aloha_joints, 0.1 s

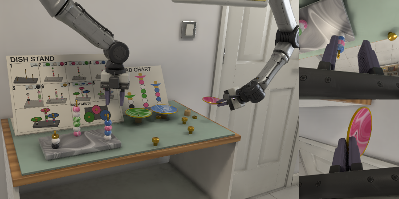R joints 9 48 -104 98 -74 -64 33, 169 -217 882, 81 30 -50, 47 17 86, 4. L joints 33 77 -121 132 4 -53 66, 71 356 976, 0 0 -100, -47 -88 0, 37. Torso joints 775. Base. Camera -898 745 1304, 84 -46 -29, -46 -88 5
[0.581, 1.345, -2.111, 2.296, 0.064, -0.918, 1.159, 0.40, 0.149, 0.841, -1.814, 1.719, -1.284, -1.122, 0.582, 0.05, 0.775, 0.000, 0.000, 0.000]

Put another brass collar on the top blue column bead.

[0.546, 1.172, -2.058, 2.309, 0.102, -1.084, 1.287, 0.40, 0.148, 0.841, -1.814, 1.720, -1.283, -1.123, 0.581, 0.00, 0.775, 0.000, 0.000, 0.000]
